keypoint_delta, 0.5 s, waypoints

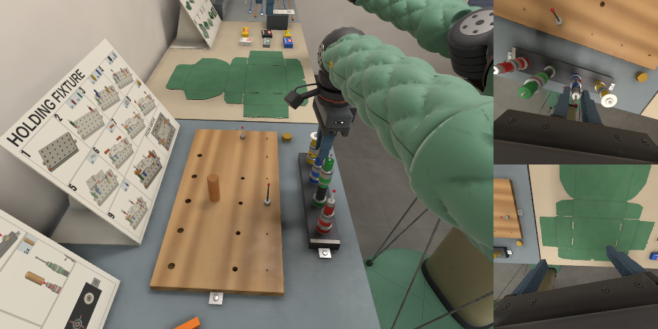R 54 243 985, 0 100 0, -22 0 98, 110. L 168 411 505, 0 100 0, -3 0 100, 21. Base. Camera 516, 0 67 74, 100 -1 0

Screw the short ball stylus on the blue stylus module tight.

R500500500 L499500499466499477539499525 B500500500
